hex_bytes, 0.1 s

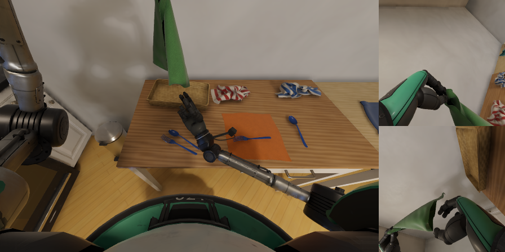R -16 308 335, -49 -85 22, -19 35 92, 33, tips 15 23 124, 24 71 125, 6 71 125, -10 40 67, -22 39 60. L -69 17 401, 45 72 52, -54 69 -48, 0, tips 17 -39 125, 24 -50 126, 7 -46 125, -10 -43 56, -22 -42 51. Base. Head 0 52. Camera 1377, 0 82 58, 100 0 0

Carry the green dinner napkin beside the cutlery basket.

7DC7F883C80384A8A7A9D800800800800800800800800800800800800800800800800800800800800800FFF800800800800800800800800800800800800800800800800800800800800
